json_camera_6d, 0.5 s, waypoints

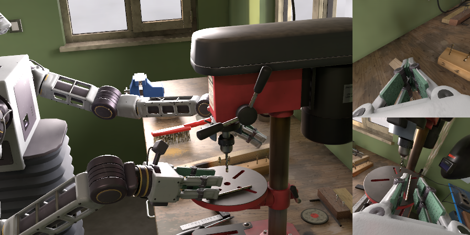R 71 144 948, 90 10 43, 38 32 -87, 24. L 305 85 1595, 83 56 -2, -27 37 -89, 0. Camera 752, -6 -93 -37
{"right": {"position": [0.071, 0.144, 0.948], "rotation": [0.220, -0.944, -0.246, 0.384, 0.316, -0.867], "gripper": 0.024}, "left": {"position": [0.305, 0.085, 1.595], "rotation": [0.489, -0.743, -0.457, -0.270, 0.369, -0.889], "gripper": 0.000}}

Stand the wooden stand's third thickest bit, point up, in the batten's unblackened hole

{"right": {"position": [0.075, 0.155, 0.955], "rotation": [0.219, -0.944, -0.246, 0.384, 0.315, -0.868], "gripper": 0.024}, "left": {"position": [0.305, 0.085, 1.595], "rotation": [0.489, -0.743, -0.457, -0.270, 0.369, -0.889], "gripper": 0.000}}
